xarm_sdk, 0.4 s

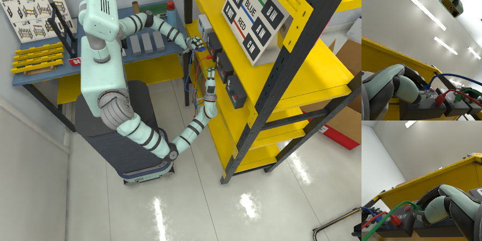R 507 -36 1064, 30 95 12, 6 -15 99, 9, tips 15 31 103, 18 51 105, 4 53 105. L 505 127 1064, 23 -97 5, 3 -4 -100, 9, tips 13 -30 104, 18 -52 105, 4 -52 105. Base. Camera 229 -717 1829, 8 50 -86, 97 -23 -5
right.set_servo_cartesian([506.9, -36.2, 1063.5, 83.1, -6.0, 162.9])
right.set_gripper_position(91)
right.move_thumb(15.0, 30.6, 103.2)
right.move_index(18.3, 51.1, 105.0)
right.move_middle(4.1, 52.5, 104.8)
left.set_servo_cartesian([505.5, 126.7, 1064.5, -87.3, 1.1, -166.7])
left.set_gripper_position(93)
left.move_thumb(13.4, -30.5, 103.6)
left.move_index(17.6, -51.6, 105.2)
left.move_middle(3.7, -52.3, 105.3)
base.move(0.0, 0.0, 0.0)

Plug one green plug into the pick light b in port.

right.set_servo_cartesian([510.5, -37.0, 1062.8, 84.7, -5.6, 162.8])
right.set_gripper_position(0)
right.move_thumb(18.0, 51.6, 94.2)
right.move_index(17.1, 35.3, 97.9)
right.move_middle(4.1, 46.6, 102.8)
left.set_servo_cartesian([507.7, 126.4, 1064.7, -86.3, -0.6, -166.2])
left.set_gripper_position(0)
left.move_thumb(15.2, -45.4, 97.6)
left.move_index(17.6, -41.1, 101.4)
left.move_middle(3.9, -47.7, 103.7)
base.move(-0.1, 0.2, 0.0)
